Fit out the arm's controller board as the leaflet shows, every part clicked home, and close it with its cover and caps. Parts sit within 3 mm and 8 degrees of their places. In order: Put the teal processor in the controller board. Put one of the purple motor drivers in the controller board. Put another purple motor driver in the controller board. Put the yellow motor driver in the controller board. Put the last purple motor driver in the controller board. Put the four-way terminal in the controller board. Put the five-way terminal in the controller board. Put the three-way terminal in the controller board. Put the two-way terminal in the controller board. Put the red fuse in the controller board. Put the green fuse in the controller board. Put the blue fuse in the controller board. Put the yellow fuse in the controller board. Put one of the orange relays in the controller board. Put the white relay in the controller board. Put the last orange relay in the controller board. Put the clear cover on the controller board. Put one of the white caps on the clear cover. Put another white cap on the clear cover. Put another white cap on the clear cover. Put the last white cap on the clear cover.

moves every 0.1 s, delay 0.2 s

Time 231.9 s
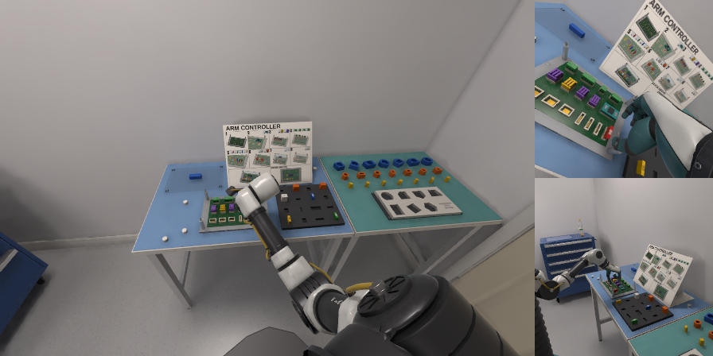C541 R495654385500600500491500600024t515519625i515574626m506543574r490540566l479539559e530630291 E464540

R500486498e501478498
hold
hold
hold
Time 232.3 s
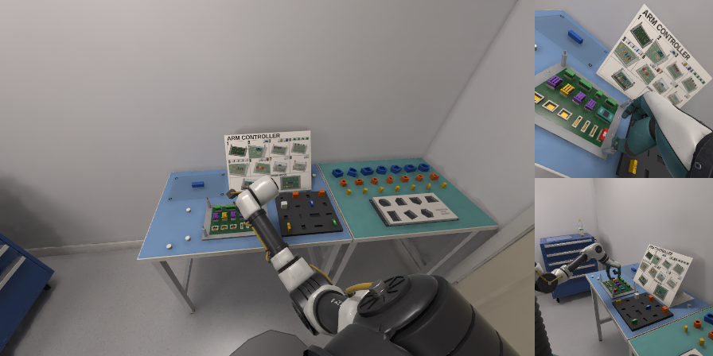C540 R494657387500600500491500600024t515519625i515574626m506543574r490540566l479539559e529630292 E464540

hold
hold
R502497499500500500500
R504498499
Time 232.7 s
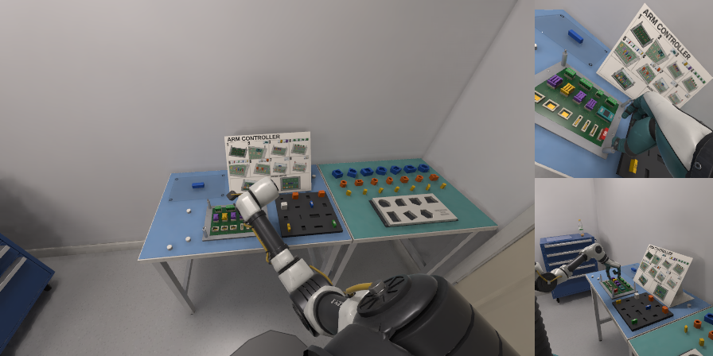C540 R494657387500600500491500600024t515519625i515574626m506543574r490540566l479539559e529629292 E464540

R509499499
R514499500
R521498501
R526498501
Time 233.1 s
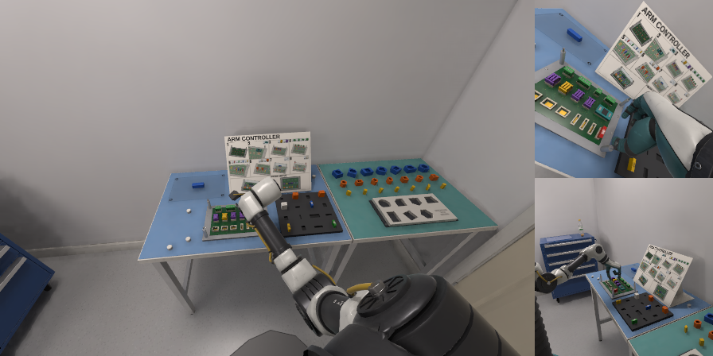C540 R497658387500600500491500600024t515519625i515574626m506543574r490540566l479539559e531629292 E464540

R531499501
R534500502
R536501501
R537501501
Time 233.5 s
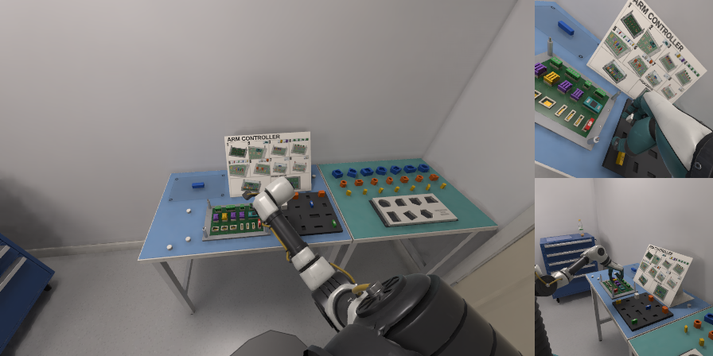C540 R508658388500600500491500600024t515519625i515574626m506543574r490540566l479539559e542629292 E464540

R537500501
R535500501
R536501501
R537502502
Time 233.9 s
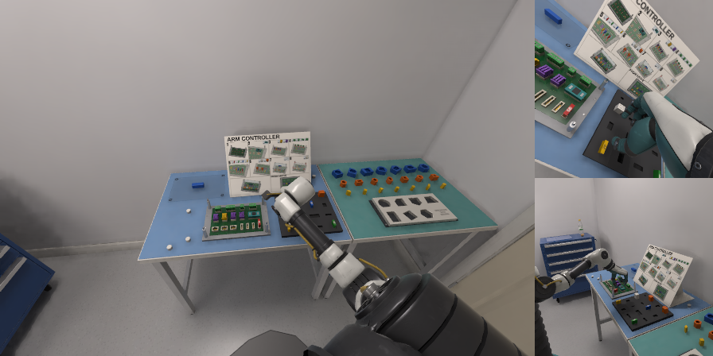C540 R523659388500600500491500600024t515519625i515574626m506543574r490540566l479539559e559625293 E464540

R537502501
R537501500
R536500500
R536501500
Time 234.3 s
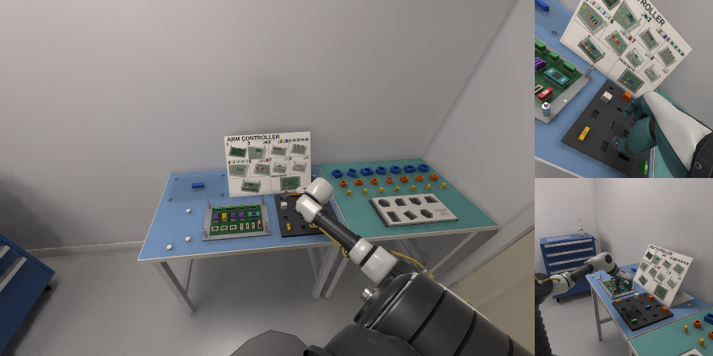C540 R538660389500600500491500600024t515519625i515574626m506543574r490540566l479539559e576616293 E464540

R535503500
R534506499
R535508498
R535509497
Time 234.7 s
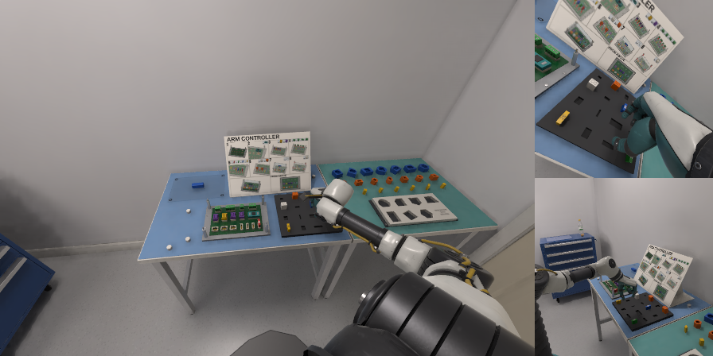C540 R552662389500600500491500600024t515519625i515574626m506543574r490540566l479539559e590603293 E464540

R534510497
R532511497
R527512497
R519512497
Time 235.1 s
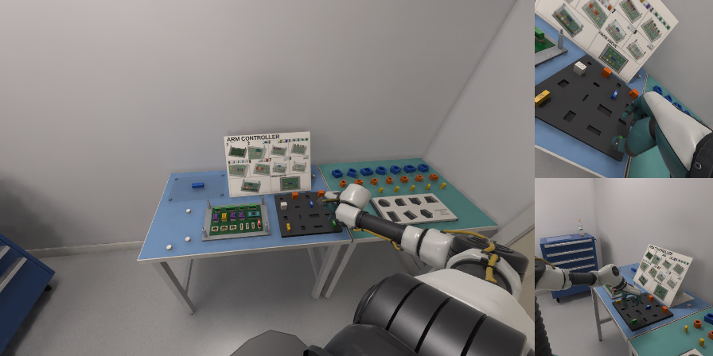C540 R567667388500600500491500600024t515519625i515574626m506543574r490540566l479539559e598591293 E464540

R511512498
R504511500
R500509499
R499506499
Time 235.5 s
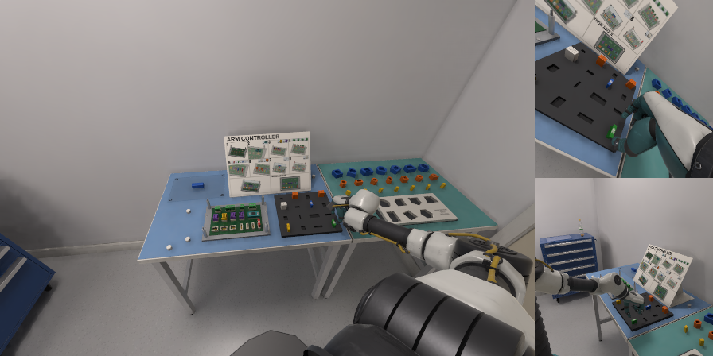C540 R574672387500600500491500600024t515519625i515574626m506543574r490540566l479539559e599591292 E464540

R499502499
hold
hold
R499501499
